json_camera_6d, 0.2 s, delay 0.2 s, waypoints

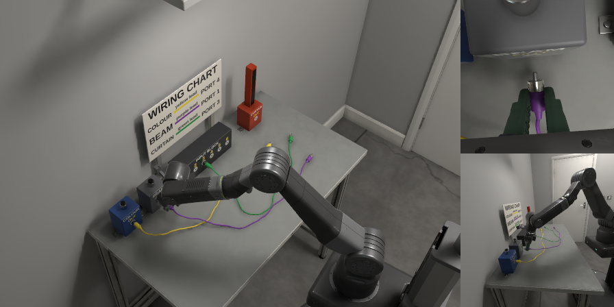R -218 187 1865, -21 52 83, 65 -56 51, 15. Camera 1571, 1 -67 -74
{"arm": {"position": [-0.218, 0.187, 1.865], "rotation": [-0.730, -0.645, 0.225, 0.652, -0.558, 0.513], "gripper": 0.015}}

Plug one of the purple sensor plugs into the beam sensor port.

{"arm": {"position": [-0.220, 0.185, 1.867], "rotation": [-0.735, -0.640, 0.222, 0.646, -0.564, 0.514], "gripper": 0.000}}
